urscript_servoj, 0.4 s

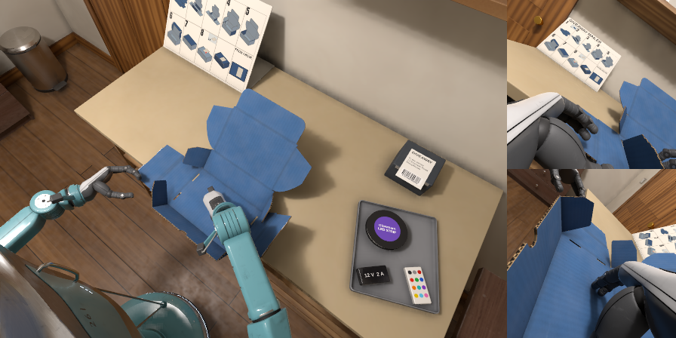R joints 54 27 -63 100 51 -59 -7, 481 -25 15, 10 -1 -99, 40 91 3, 96, tips 15 -13 122, 21 106 124, 4 106 126. L joints -26 12 12 118 96 -29 1, 388 224 40, 48 -86 -19, -87 -48 0, 46, tips 16 -16 124, 21 -76 126, 4 -77 125. Torso joints 290. Base. Camera 293 -288 833, 39 29 -87, 61 -79 1
servoj([0.9353, 0.4763, -1.1017, 1.7529, 0.8930, -1.0375, -0.1219]) # right
rq_move(0) # right
set_thumb([0.015, -0.013, 0.122]) # right
set_index([0.021, 0.106, 0.124]) # right
set_middle([0.004, 0.106, 0.126]) # right
servoj([-0.4511, 0.2137, 0.2173, 2.0538, 1.6728, -0.5022, 0.0189]) # left
rq_move(134) # left
set_thumb([0.016, -0.016, 0.124]) # left
set_index([0.021, -0.076, 0.126]) # left
set_middle([0.004, -0.077, 0.125]) # left
set_torso([0.290])
set_base([0.000, 0.000, 0.0000])

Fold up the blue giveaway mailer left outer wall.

servoj([0.9176, 0.4798, -1.1047, 1.7329, 0.8986, -1.0018, -0.1472]) # right
rq_move(20) # right
set_thumb([0.014, -0.008, 0.123]) # right
set_index([0.021, 0.106, 0.125]) # right
set_middle([0.005, 0.107, 0.125]) # right
servoj([-0.4062, -0.0690, 0.2788, 1.7946, 2.0921, -0.6098, -0.5496]) # left
rq_move(214) # left
set_thumb([0.016, -0.033, 0.124]) # left
set_index([0.021, -0.062, 0.126]) # left
set_middle([0.004, -0.064, 0.125]) # left
